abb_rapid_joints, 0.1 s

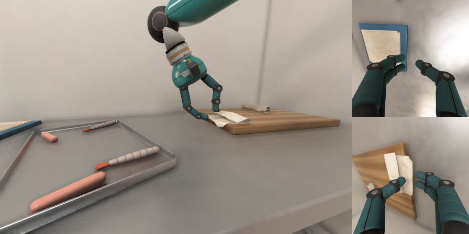R joints 137 53 -113 96 104 -94 -18, 508 -228 896, -9 -50 -86, 16 84 -51, 21, tips 0 -19 145, 12 19 146, -12 19 147. L joints 112 93 -75 114 96 -81 47, 507 311 935, 21 0 -98, -98 1 -21, 21, tips 0 20 145, 12 -19 147, -12 -18 147. Torso joints 380. Base. Head -18 12. Camera 184 -29 957, 93 -30 -21, -31 -95 0
T_ROB_R: MoveAbsJ [137.2,53.1,-113.2,95.7,104.5,-94.3,-17.6], vmax, fine, tool0;
T_ROB_R: g_MoveTo 20.6;
T_ROB_R: Set_thumb [0.0,-19.0,145.4];
T_ROB_R: Set_index [11.5,18.6,146.2];
T_ROB_R: Set_middle [-11.5,18.8,146.8];
T_ROB_L: MoveAbsJ [112.3,92.8,-75.3,114.2,95.8,-81.2,47.3], vmax, fine, tool0;
T_ROB_L: g_MoveTo 20.8;
T_ROB_L: Set_thumb [0.0,19.5,145.4];
T_ROB_L: Set_index [11.5,-18.6,146.9];
T_ROB_L: Set_middle [-11.5,-18.3,146.9];
Set_torso [380.3];
Set_base [0.0,0.0,0.0];
Set_head [-17.9,12.0];

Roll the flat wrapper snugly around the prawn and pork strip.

T_ROB_R: MoveAbsJ [136.6,53.0,-113.2,95.8,104.1,-93.8,-17.3], vmax, fine, tool0;
T_ROB_R: g_MoveTo 21.0;
T_ROB_R: Set_thumb [0.0,-19.3,145.5];
T_ROB_R: Set_index [11.5,19.0,146.3];
T_ROB_R: Set_middle [-11.5,18.6,146.1];
T_ROB_L: g_MoveTo 20.9;
T_ROB_L: Set_thumb [0.0,19.2,145.5];
T_ROB_L: Set_index [11.5,-18.8,147.1];
T_ROB_L: Set_middle [-11.5,-18.4,146.9];
Set_base [0.1,-0.1,0.0];
